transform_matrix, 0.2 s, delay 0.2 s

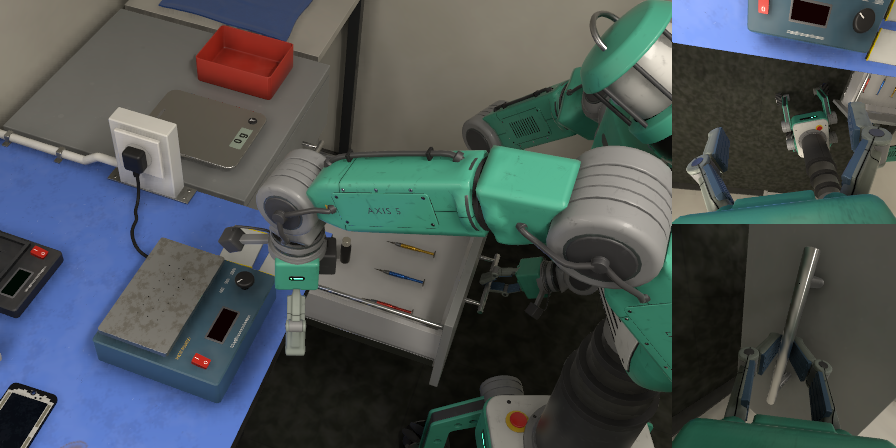R 123 -367 73, 78 -31 -55, 51 -20 83, 9. L 540 84 583, 0 0 -100, 0 -100 0, 116. Base. Camera 548 721 1450, -5 -67 -74, -100 2 5
right matrix: 0.366 0.515 0.775 0.123 0.931 -0.200 -0.306 -0.367 -0.003 0.834 -0.552 0.073; gripper: 0.009
left matrix: 1.000 0.000 -0.002 0.540 0.000 -1.000 0.002 0.084 -0.002 -0.002 -1.000 0.583; gripper: 0.116
base: 0.000 0.000 0.000

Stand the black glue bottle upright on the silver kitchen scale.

right matrix: 0.366 0.516 0.775 0.121 0.931 -0.200 -0.306 -0.366 -0.003 0.833 -0.553 0.075; gripper: 0.038
left matrix: 1.000 0.000 -0.002 0.539 0.000 -1.000 0.002 0.084 -0.002 -0.002 -1.000 0.582
